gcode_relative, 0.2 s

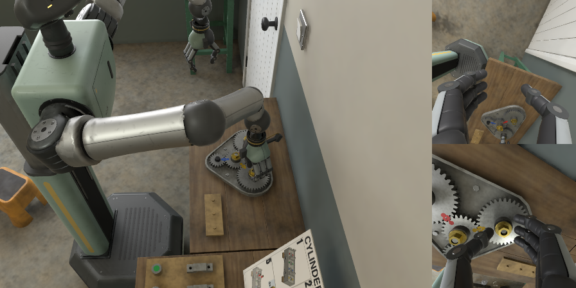R 570 -71 63, 3 -6 -100, 50 -86 7, 36, tips 0 -28 145, 23 26 147, 0 26 147, -23 25 147. L 400 339 192, 0 0 -100, 95 31 0, 60, tips 0 40 145, 23 -38 147, 0 -38 147, -23 -38 147. Base. Camera 432 -778 1093, 1 62 -78, 100 -2 -1

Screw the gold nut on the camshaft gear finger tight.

T1 G91 G1 X-0.5 Y-0.1 Z0.2 A0.0 B0.0 C-1.5 S24.4
T1 M100 (thumb) 0.0 6.0 -0.1
T1 M100 (index) 0.0 -6.6 0.0
T1 M100 (middle) 0.0 -6.7 0.0
T1 M100 (ring) 0.0 -6.2 0.0
T2 G91 G1 X0.0 Y0.0 Z0.0 A0.0 B0.0 C0.0 S58.8
